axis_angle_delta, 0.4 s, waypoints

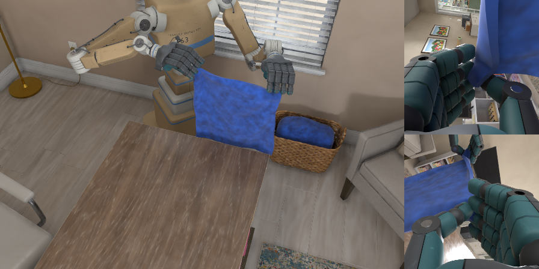R 536 -180 1133, 83 55 -10, 24 -20 95, 0, tips 0 -11 178, 43 5 183, 14 5 183, -14 5 183, -43 5 183. L 793 81 1109, 88 -46 -9, -14 -8 -99, 0, tips 0 13 180, 43 -5 183, 14 -5 183, -14 -5 183, -43 -5 183. Camera 1728 -751 2145, -61 31 -73, 45 89 0

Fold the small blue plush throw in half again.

right position: 0.0 0.0 0.0; rotation: -0.63 0.78 0.02 0.2; gripper: 0.0; thumb: 0.0 2.1 -1.0; index: 0.0 -1.0 -0.4; middle: 0.0 -1.0 -0.4; ring: 0.0 -1.0 -0.4; little: 0.0 -1.0 -0.4
left position: 0.0 0.0 0.0; rotation: 0.92 0.39 0.07 0.1; thumb: 0.0 -2.4 -1.3; index: 0.0 1.0 -0.5; middle: 0.0 1.0 -0.5; ring: 0.0 1.0 -0.5; little: 0.0 1.0 -0.5
